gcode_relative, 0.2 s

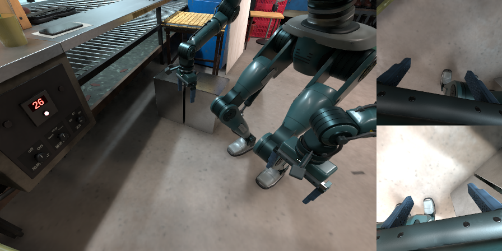R 294 -295 453, 0 0 -100, 0 -100 0, 110. L 295 274 498, 0 0 -100, 0 -100 0, 110. Camera 671 345 935, -38 -62 -68, -86 51 3

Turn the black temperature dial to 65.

T2 G91 G1 X-0.1 Y-0.1 Z-1.5
